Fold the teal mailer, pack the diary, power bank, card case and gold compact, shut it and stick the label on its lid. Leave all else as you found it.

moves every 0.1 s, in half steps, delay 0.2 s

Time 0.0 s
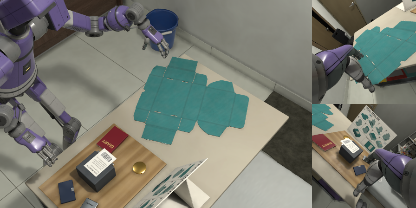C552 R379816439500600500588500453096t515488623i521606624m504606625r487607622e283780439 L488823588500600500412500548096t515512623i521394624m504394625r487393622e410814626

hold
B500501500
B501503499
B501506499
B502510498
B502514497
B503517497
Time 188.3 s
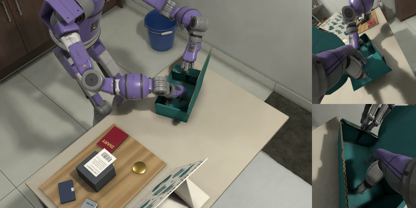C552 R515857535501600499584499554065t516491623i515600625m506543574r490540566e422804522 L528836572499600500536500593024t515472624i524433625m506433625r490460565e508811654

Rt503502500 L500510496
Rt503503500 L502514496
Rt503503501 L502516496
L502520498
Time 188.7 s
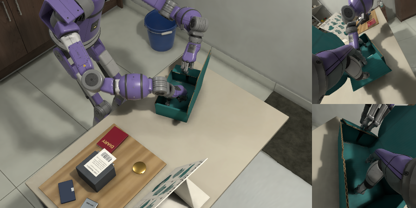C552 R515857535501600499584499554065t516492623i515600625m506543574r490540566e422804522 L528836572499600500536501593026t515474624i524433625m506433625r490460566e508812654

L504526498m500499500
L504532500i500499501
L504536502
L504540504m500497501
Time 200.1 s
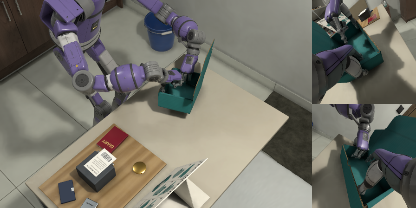C552 R507834540507600504582492557066t515493623i515605624m506543574r490540566e415797514 L525854568496600494532507594004t515465623i522446624m507446621r489453562e502819656

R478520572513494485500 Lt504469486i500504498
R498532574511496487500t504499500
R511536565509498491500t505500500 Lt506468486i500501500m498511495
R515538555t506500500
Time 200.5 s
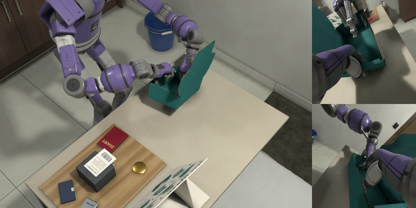C552 R501834554519597513576477561067t513492623i515605624m506543574r490540566e405803514 L525853568496600494534507594005t513467624i523449622m507445622r489452562e502819656

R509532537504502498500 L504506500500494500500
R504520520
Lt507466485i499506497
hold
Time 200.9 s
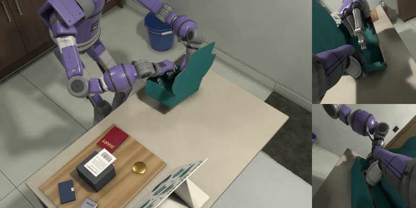C552 R503840563521596517574473561067t513492622i515605624m506543574r490540566e407808518 L525853569497600494535507594007t512468624i522449623m506444622r489452562e502818656

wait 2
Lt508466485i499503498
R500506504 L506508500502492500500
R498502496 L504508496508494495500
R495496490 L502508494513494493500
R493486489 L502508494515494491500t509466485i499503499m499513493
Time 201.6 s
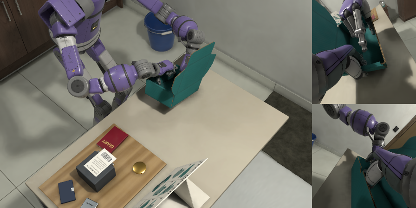C552 R503840563521596518574473561067t513492622i515605624m506543574r490540566e407809518 L525853568498600495535506594006t512468624i522451621m506444622r489452562e502818656

R493478491 L499506492515494491500
R491478493 L500506494515494491500
R492480497498504500500 L499506492515494489500
R492482499498506500500e493486489 L499506492515494487500
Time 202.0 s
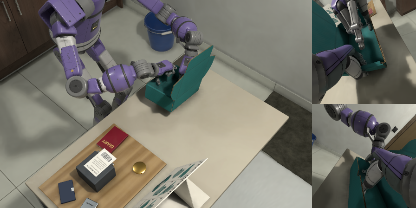C552 R502837561522596518574472561066t514493623i515605624m506543574r490540566e405807517 L524854568504600506535493593006t513468624i522450622m504444622r489452562e504816651

R490486501500510502500 L499508492515494489500
R489488507500514502500 L500508494517496489500
R489494513500520504500 L500508494513496489500
R489500517498526504500t505498500
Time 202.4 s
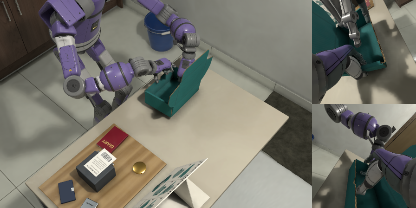C552 R501833560523596516576472559066t512493623i515605624m506543574r490540566e403805515 L524854567510598515534482592006t513468624i522450622m504444622r489452562e504815648

R491504519498530502500t498496500 Lt505470487i499509496r500501499
R494508525498532502500
R498510526500530502500
R504514524500524502500
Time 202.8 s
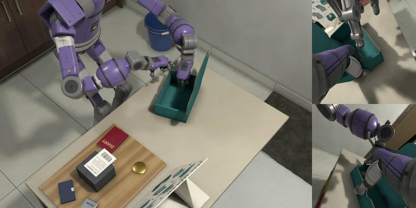C552 R498833563523597512586474545069t517490623i515605624m506543574r490540566e401807516 L524854566514597521532476592004t516465624i522447623m504446622r489454561e505814646

R510520521498516500500
R518530523498508500500
R517528517 Lt504470487i499508497r500501499
R509514509
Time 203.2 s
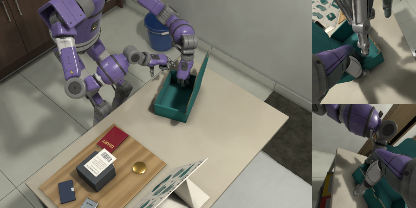C552 R499837569524597507593475528071t515488623i515605624m506543574r490540566e403815522 L524854566514597521532476592004t516465624i522447623m504446622r489454560e505814646

R502504502500500500500
hold
hold
Lt503470486m501512492
hold
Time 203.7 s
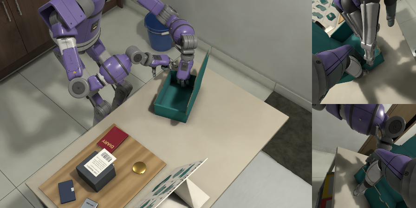C552 R501839571524597506593476528071t515488623i515605624m506543574r490540566e404816524 L524854566514597521532475592004t516465624i523447623m504446622r489454560e505814646

hold
hold
R500498500 Lt502470487r500501499
hold
hold
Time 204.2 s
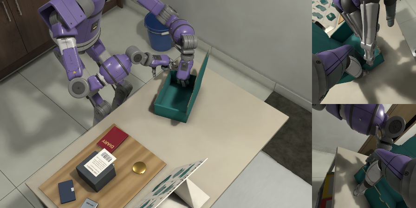C552 R501839571524597506593476528071t515488623i515605624m506543574r490540566e404816524 L524854566514597521532476592004t516466624i523447623m501446621r489454560e505814646

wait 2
R500502498
R499502492 Lt500475490i499504499m504511493r500501498
R497502484 Lt499478492i499503500m504510494
R496502480 Lt498481493i499503499m503508495
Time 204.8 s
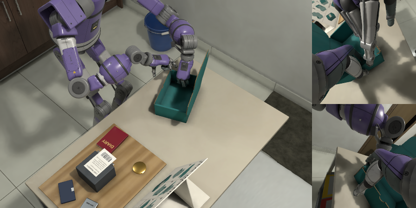C552 R501839571524597506593476528071t515488623i515605624m506543574r490540566e404816523 L524854566514597521532475592005t516466624i523447623m501446621r489455560e505814646

R496504480 Lt498482494m500505498
Lt498483494i500502499m500504498
Lt498484495i500501500m500503499
R500500500 Lt499485495
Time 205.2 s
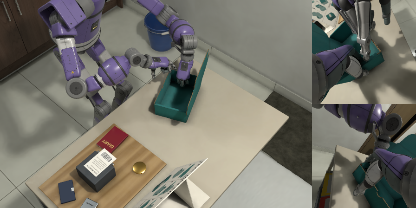C552 R500840567524597506593476528071t515488623i515605624m506543574r490540566e402815522 L524854566514597521532475592005t515466624i522447623m506447620r489455559e505814645

hold
Lt499486495m500502499r501501499
hold
hold
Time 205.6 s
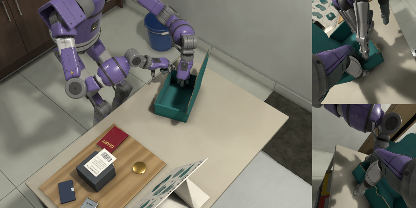C552 R500840566524597506593476528071t515488623i515605624m506543574r490540566e402815522 L524854566514597521531475592006t515467624i522446624m506446621r489455558e505814645

Lt499486496m500502500r500501499
R500502500
R500508500
R500514498
R500516498
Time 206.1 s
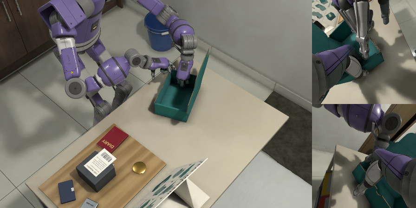C552 R500840566524597506593476528071t515488623i515605624m506543574r490540566e401815522 L524854566514597521531475592006t515467624i522446624m506446621r489456558e505814645

R500516498
R500516498
R500518500
R500520500i502499501 L502504500
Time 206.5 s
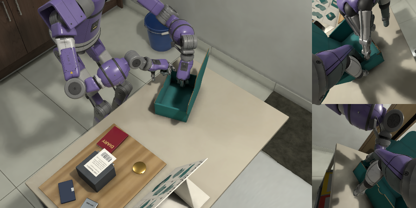C552 R500843566524597506593475528072t515488623i514606623m506543574r490540566e400816522 L524854566514597521531475592006t515467624i522446624m506446621r489456558e505814646

R500522500i502498501
hold
R500516500i503494502 Lt499487496r500501498
Ri503493503
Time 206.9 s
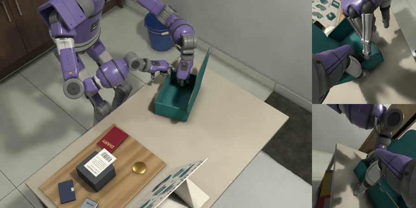C552 R499844566526596507592473527073t515488623i514610622m506543574r490540566e399816523 L524854567514597521531475592006t515466624i522445624m506446622r490456558e505814646

Ri503492503
Ri503491503
Ri503490503
Ri503489504
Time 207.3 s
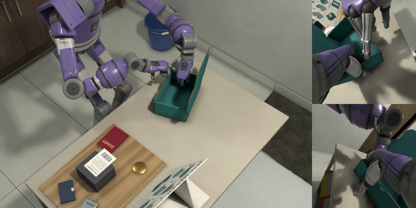C552 R500844566527596507592472527073t515488623i514610622m506543574r490540566e399816523 L524854567514597521531476592006t515467624i522445624m506446622r489456557e505814646

Ri503487504
R500516500i503484505 Lt500491497i500501499m500502499
R500518500i503482505 Lt500498500i500501500m500501500r500500499
R498522498 Lt500501500i500499500m500499500r500500501
Ri503483505 Lm500498500r500500501
R496524496 Li500499500
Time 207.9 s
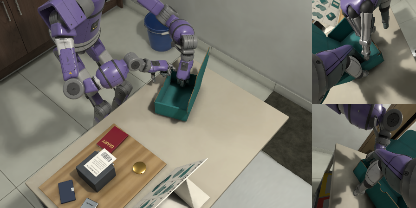C552 R500844566528596507592472527072t515488623i515608622m506543574r490540566e399816523 L524854567514597521531475592008t515468624i523445624m506446621r489456556e505814646

hold
Lm500501500r500500499
R498522500 Lm500501500
hold
Ri501482505
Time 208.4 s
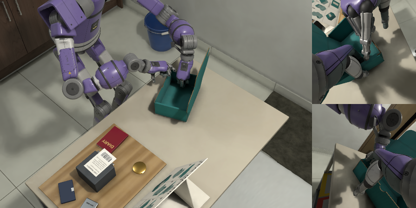C552 R500844566528596508592471527073t515488623i516609622m506543574r490540566e398816523 L524855567514597521531475592010t515469624i523444624m506445621r489456557e505814646

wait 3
L500500502t500498500r500501500
hold
hold
Ri501482505
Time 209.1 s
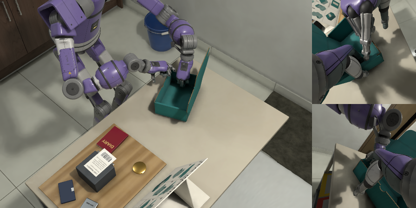C552 R500844566528596508592471527073t515488623i516609622m506543574r490540566e398816523 L524854567515597521531475592009t514469624i523444624m506445621r489456556e505814646

Lt501498499
R498518498
R498500496i500482505
R499478488497496512500
R497460468497486512500
R498448448497478510500i500498500
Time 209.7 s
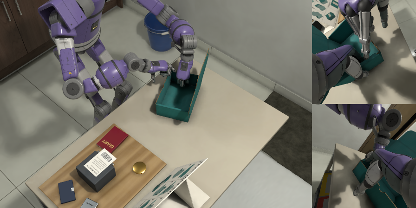C552 R500843565526596507592473528070t515488623i516604624m506543574r490540566e398816522 L524854567514597522532475592010t515469624i523444624m506445621r489457556e505814646

R504450431497472508500i500510497
R516458420495470508500i500512497 Lt500497500
R531476413495468508500i500509498
R539494413495470510500
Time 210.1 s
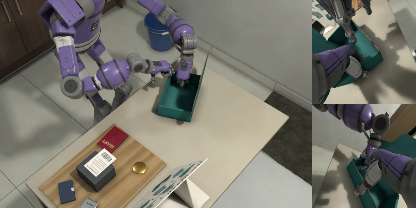C552 R500833553519598508587480544068t515488623i516599625m506543574r490540566e401805514 L524854567515597521531475592010t515469624i523444624m506445621r489457557e505815646

R545500412495470510500
R540500425495472508500 Lt499497499r500499500
R524500456496484504500
hold
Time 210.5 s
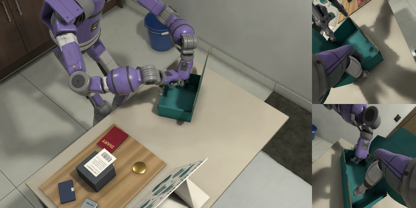C552 R508831535510599508576488563071t515488623i516606624m506543574r490540566e412797513 L524854567515597521531475592010t515469625i523444624m506445621r489457557e505814646

R500502498498500500500 Lt499497499
hold
hold
Lr501501500
hold
